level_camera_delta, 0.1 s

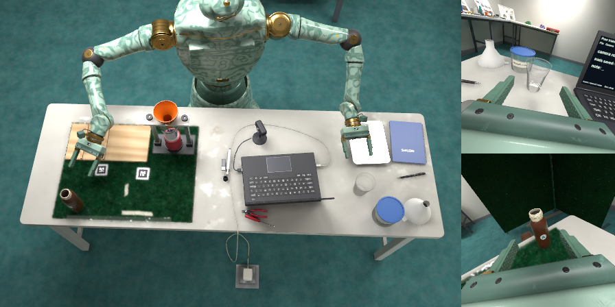R -610 1639 695, -40 34 -85, -90 1 43, 84. L 545 1693 786, 12 21 -97, -99 1 -12, 92. Base. Camera 1801, 0 91 42, 100 0 0

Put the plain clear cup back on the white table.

done
